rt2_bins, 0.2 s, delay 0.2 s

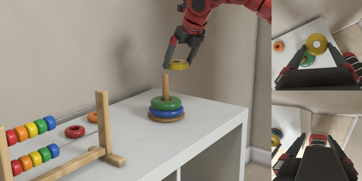R 634 86 228, 0 0 -100, 0 -100 0, 80. L 533 341 150, 50 -19 -85, -36 -93 0, 78. Camera -67 1191 384, 65 -70 -30, -74 -67 -4

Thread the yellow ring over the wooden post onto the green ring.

0 128 128 128 128 128 128 0 121 150 129 128 129 137 38
